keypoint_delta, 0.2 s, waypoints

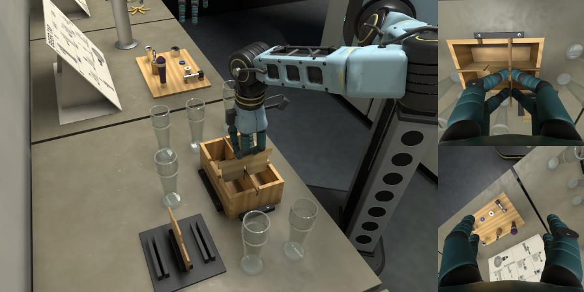R -74 404 1052, 0 100 0, -21 0 -98, 112, tips 19 -66 131, 19 66 131, -19 66 131, -19 -66 131. L 62 545 592, 0 100 1, 35 1 -94, 0, tips 19 5 130, 19 -9 130, -19 -8 130, -19 6 130. Camera 1486, 0 67 74, 100 0 0

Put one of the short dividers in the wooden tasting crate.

R500500500500500500500500500 L500524499499500501499500501t500480489i500530480m500528481r500475485
